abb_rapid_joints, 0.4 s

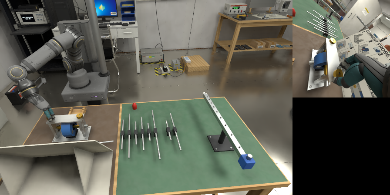R joints 136 -38 106 100 77 73 -96, 516 0 132, 0 0 -100, 70 71 0, 21, tips 12 22 104, 19 55 105, 3 55 105. Torso joints 485. Base. Camera 1095 401 637, -80 5 -60, 9 100 -2
MoveAbsJ [135.7,-37.8,105.5,100.0,76.9,73.1,-96.5], vmax, fine, tool0;
g_MoveTo 20.7;
Set_thumb [12.2,22.0,104.4];
Set_index [18.5,55.4,104.9];
Set_middle [3.3,55.2,104.8];
Set_torso [485.0];
Set_base [0.0,0.0,0.0];

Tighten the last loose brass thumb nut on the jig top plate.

MoveAbsJ [108.7,-49.2,85.1,112.7,75.3,49.5,-44.3], vmax, fine, tool0;
g_MoveTo 6.0;
Set_thumb [13.8,32.8,102.3];
Set_index [17.2,49.9,103.9];
Set_middle [3.3,53.0,104.7];
Set_base [0.1,-0.1,0.0];
